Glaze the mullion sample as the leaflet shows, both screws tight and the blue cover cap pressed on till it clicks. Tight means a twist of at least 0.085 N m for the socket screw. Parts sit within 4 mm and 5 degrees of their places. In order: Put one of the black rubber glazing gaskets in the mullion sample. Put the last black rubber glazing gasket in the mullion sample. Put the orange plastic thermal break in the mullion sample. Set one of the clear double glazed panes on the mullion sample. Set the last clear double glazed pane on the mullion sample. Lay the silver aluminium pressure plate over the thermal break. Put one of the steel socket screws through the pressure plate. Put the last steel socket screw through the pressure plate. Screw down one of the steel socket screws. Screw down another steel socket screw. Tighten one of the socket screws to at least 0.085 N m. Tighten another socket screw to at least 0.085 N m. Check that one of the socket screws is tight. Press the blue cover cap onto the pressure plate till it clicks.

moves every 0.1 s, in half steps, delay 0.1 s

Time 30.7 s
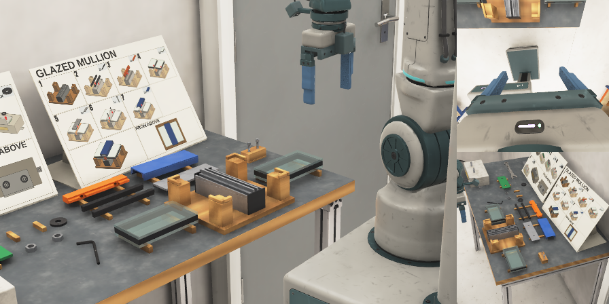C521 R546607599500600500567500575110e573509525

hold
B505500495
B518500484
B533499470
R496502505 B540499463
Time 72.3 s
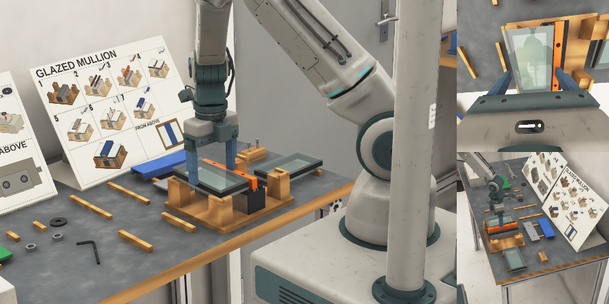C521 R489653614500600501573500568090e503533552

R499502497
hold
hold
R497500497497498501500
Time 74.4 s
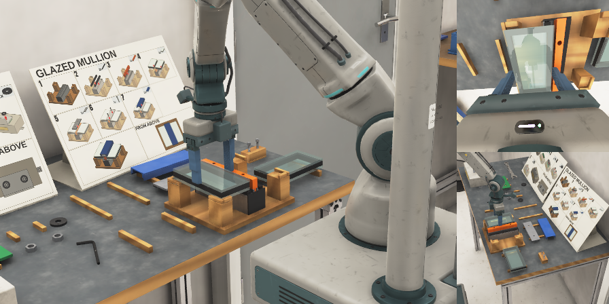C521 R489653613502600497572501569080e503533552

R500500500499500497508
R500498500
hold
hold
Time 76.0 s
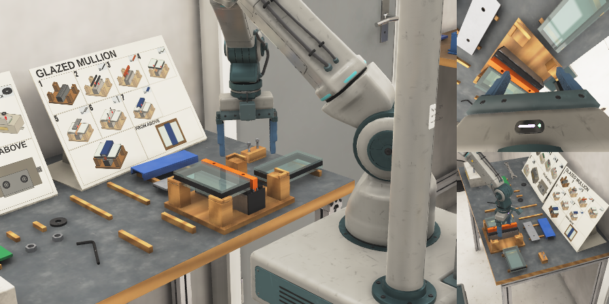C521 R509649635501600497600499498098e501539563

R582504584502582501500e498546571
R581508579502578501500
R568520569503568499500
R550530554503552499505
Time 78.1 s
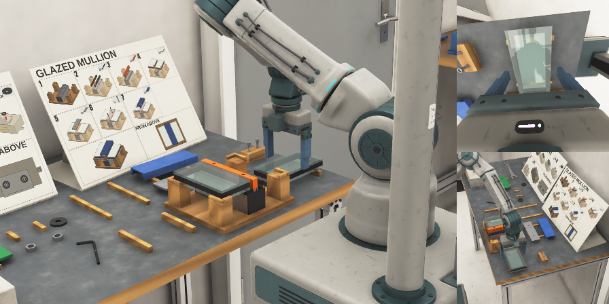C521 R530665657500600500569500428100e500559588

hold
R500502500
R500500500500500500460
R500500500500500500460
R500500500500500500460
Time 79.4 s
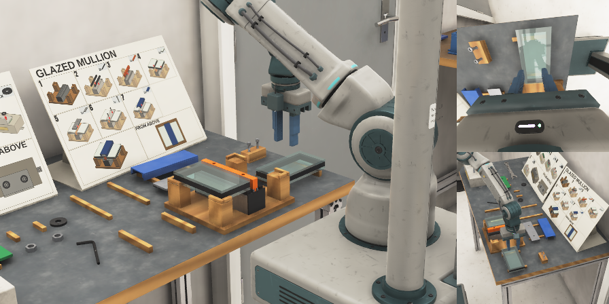C521 R530650657500600500569500428030e501553584

R501484498
hold
hold
hold
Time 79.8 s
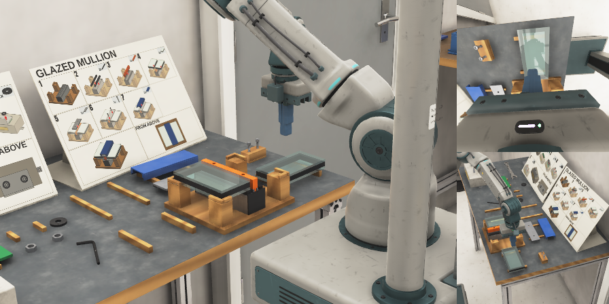C521 R530647657500600500569500428000e502551582

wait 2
R504520493500500500540
R510542489500498500540
R511556491500498500540
R507558498500500500540
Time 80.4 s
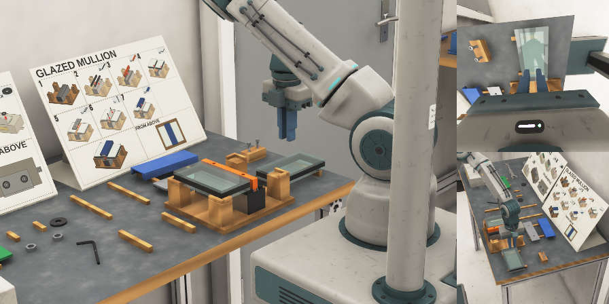C521 R531651655500600500569500428028e501552583

R502546501500500500540
R498532499500500500532e492522510
R498516499
R498510499
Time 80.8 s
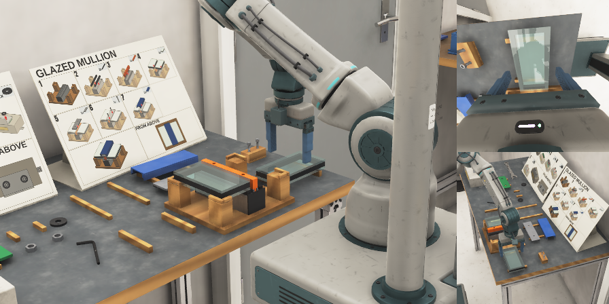C521 R531661655500600500570500428100e501556586

hold
hold
hold
R501508503500502500500
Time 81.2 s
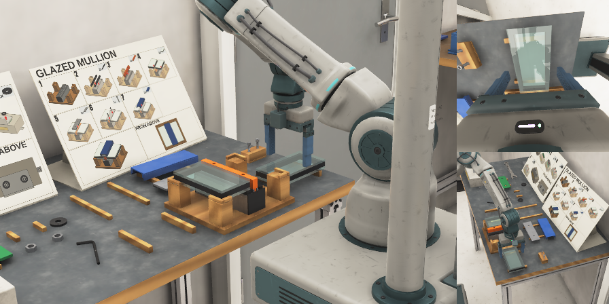C521 R531662655500600500570500428100e500557587

R501516504
R501520504
R499514502
R500510500
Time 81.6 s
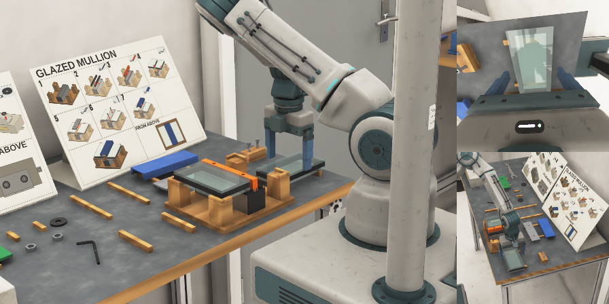C521 R531665656500600500569500427100e500559588

hold
hold
hold
R500500500500500500460
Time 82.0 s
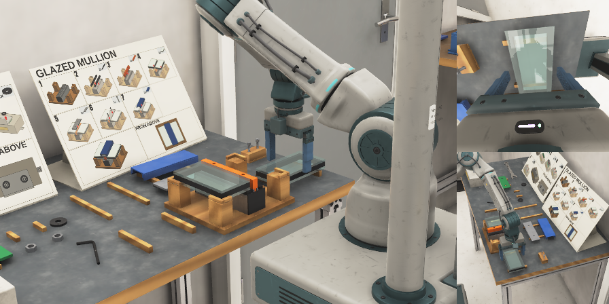C521 R531666656500600500569500428100e500560589

R500500500500500500460
R500500500500500500460
R498500499500500500490
R500488500500500500490
R500464500500500500490
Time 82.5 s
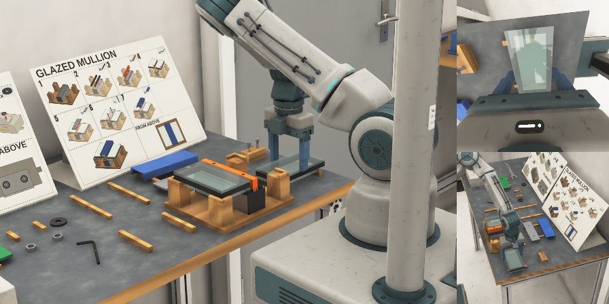C521 R531666656500600500569500427080e500560589

R500438500
R500416500e505462472
R501420503
R501442503
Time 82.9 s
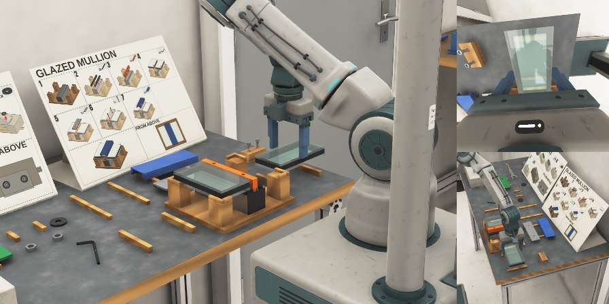C521 R531655656500600500569500427080e501554585

R502470501
R502486501
hold
hold
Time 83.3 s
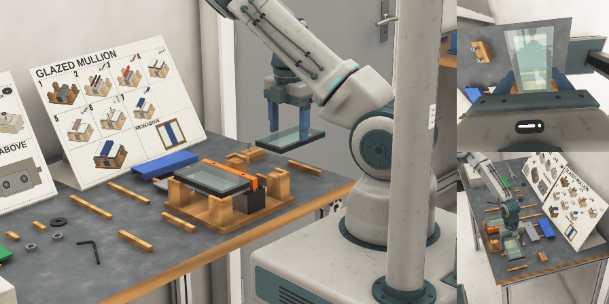C521 R531648656500600500569500427080e502551582

hold
R490498491500486500500
R481496481500468500500
R468494468500446500500
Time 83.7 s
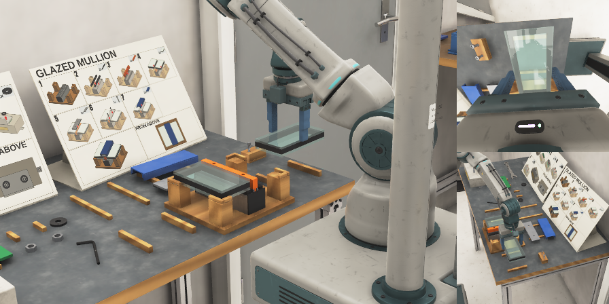C521 R530648655500600500573500432080e502550582

R460494462500432500500e502468463
R457496458500424500500e504468461
R455496458500424500500e507468465
R457496458500424500500e511468466
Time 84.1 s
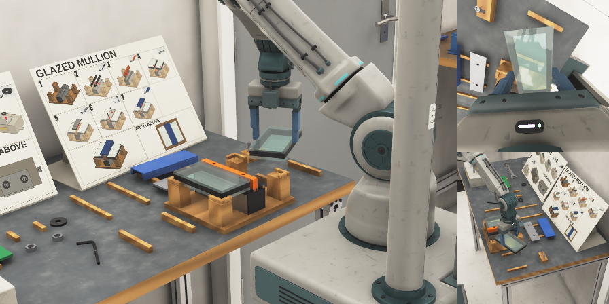C521 R522647648500600500597500474080e503544575

R459496457500424500500e515468467
R460496455500422500500e517468468
R462494456500424500500e518470470
R463494460500430500500e517474474
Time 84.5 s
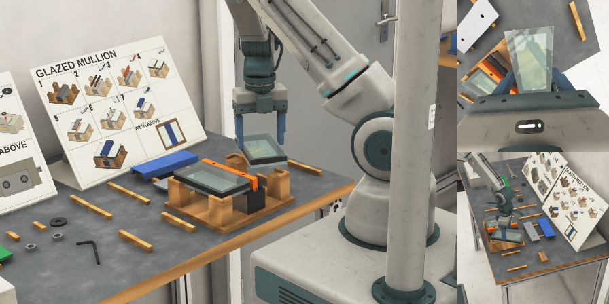C521 R514647639500600500596500529080e506537568

R465496465500438500500e515480480
R473498474500452500500e511486487
R481504481500466500500e506492494
R490508491499482502500e501500503
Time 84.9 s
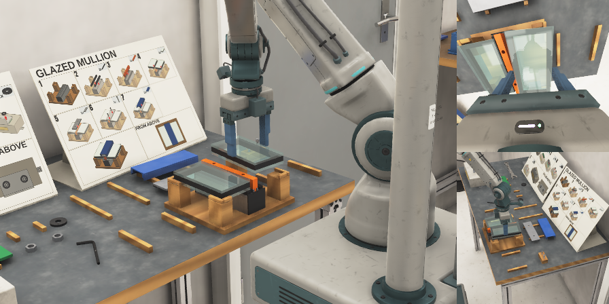C521 R507647632500600500577500564080e508533564

R499512496500492500500e498504506
R503510499500498500500
R500506500
hold
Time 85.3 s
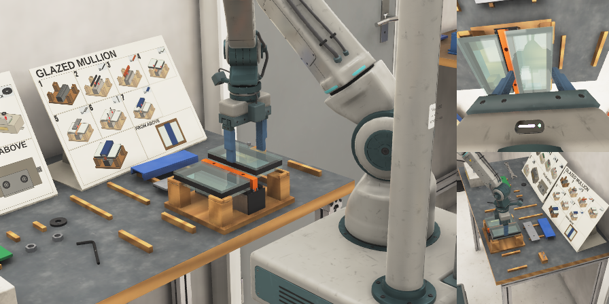C521 R506649631500600500572500569080e508533564

hold
hold
R503502497
R503504497
R503506497
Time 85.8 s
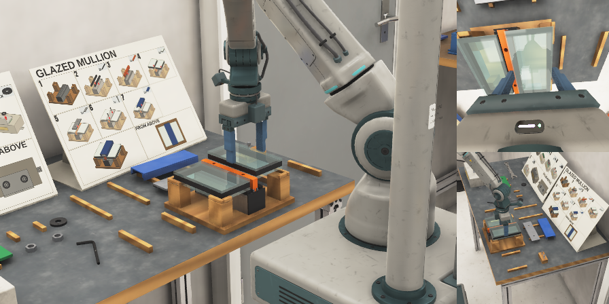C521 R507650631500600500573500569080e508534565

hold
hold
R500498500
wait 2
R502502501
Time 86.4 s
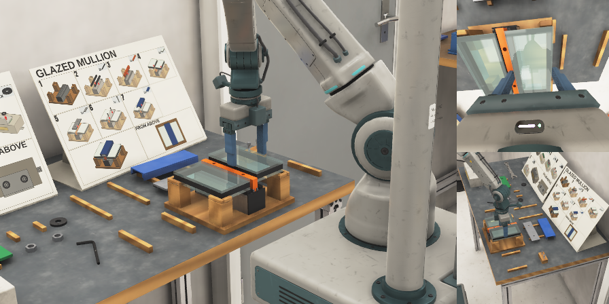C521 R507651631500600500573500569080e508534565

R502506501500498500500
R500508500
R500508500500500500514
R500504500500500500508
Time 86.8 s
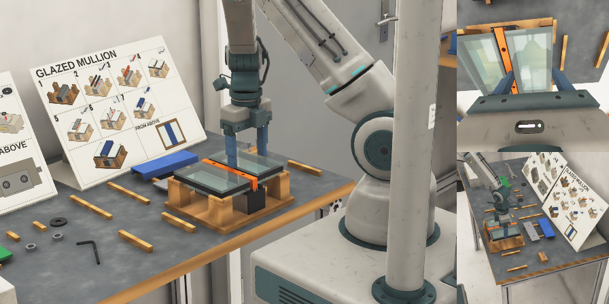C521 R507653631500600500572500569080e508534566

hold
hold
hold
hold
R500484500500502500500
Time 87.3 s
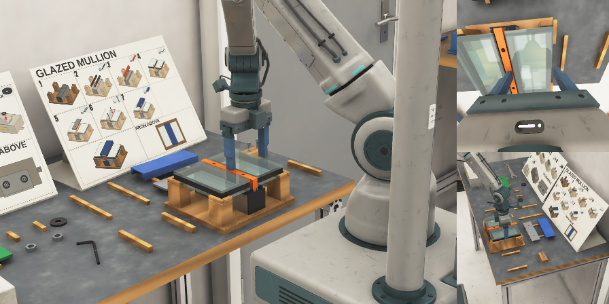C521 R507653631500600500572500569088e507535567

R495470503500508500500
R482472511500524500500
R463486522500544500493
R447500533500564500500e450542498
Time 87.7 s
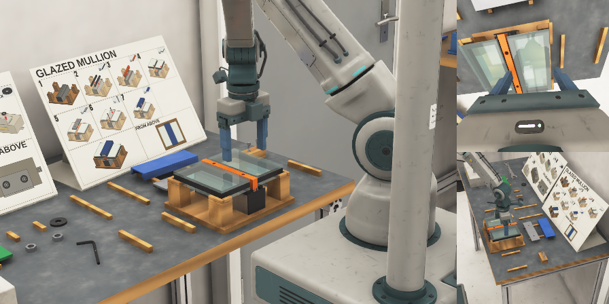C521 R505649632500600500580500561087e508534565

R439504539500576500492e442556502
R433504543500582500500e444562505
R430500546500584500492e449562508
R428500546500584500500e454562512
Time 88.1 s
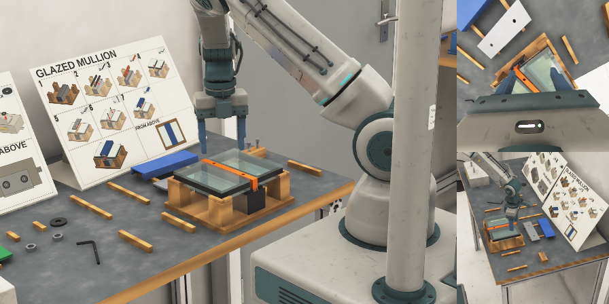C521 R492649641500600500599500511065e497544565

R429502542500582500495e460562514
R432508541502582501500e465564518
R436514540502580501500e470566522
R445538532501568503500e474566523
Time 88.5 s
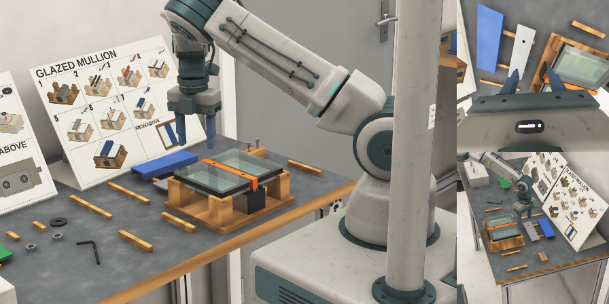C521 R477650649501600500589499454060e488557568

R459560522501552503500
R477570511500532500500
R492564506500514500500
R499546504
